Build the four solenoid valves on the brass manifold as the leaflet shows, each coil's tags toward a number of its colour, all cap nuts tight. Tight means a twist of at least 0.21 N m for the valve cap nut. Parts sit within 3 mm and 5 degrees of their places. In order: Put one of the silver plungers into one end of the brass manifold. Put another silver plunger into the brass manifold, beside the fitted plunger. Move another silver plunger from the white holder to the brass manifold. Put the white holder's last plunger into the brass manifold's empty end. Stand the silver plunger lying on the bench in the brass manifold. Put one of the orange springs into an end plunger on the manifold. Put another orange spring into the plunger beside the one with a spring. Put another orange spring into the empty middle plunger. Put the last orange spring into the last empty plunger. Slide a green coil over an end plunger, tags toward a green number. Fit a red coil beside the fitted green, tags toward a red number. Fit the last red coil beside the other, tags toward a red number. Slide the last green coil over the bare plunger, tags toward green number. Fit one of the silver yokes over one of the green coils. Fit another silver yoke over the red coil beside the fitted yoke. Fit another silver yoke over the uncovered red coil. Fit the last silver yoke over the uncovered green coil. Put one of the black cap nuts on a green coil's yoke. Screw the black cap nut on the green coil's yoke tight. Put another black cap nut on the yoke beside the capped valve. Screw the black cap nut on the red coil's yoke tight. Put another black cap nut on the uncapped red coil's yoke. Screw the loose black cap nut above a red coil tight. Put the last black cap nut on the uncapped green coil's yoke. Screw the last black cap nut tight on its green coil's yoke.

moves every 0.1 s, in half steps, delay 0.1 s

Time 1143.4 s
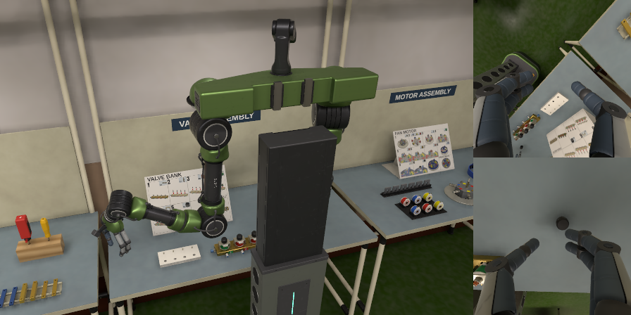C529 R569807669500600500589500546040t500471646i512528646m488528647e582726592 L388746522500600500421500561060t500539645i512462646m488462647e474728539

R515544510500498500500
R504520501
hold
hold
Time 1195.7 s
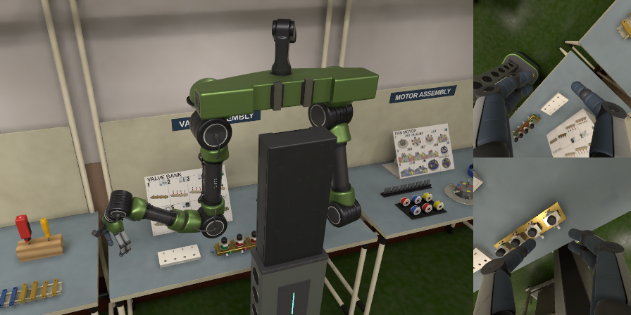C529 R537775623500600500599500484050t500465645i512533647m488533647e599723546 L388746522500600500421500561060t500539645i512462646m488462647e475728539

hold
hold
hold
hold
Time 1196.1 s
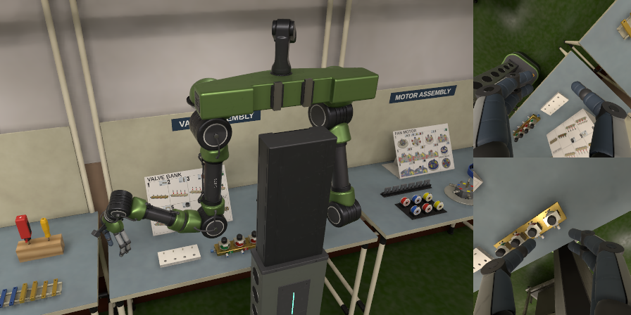C529 R537775623500600500599500484050t500465645i512533647m488533647e599723546 L388746522500600500421500561060t500539645i512462646m488462647e475728539

done
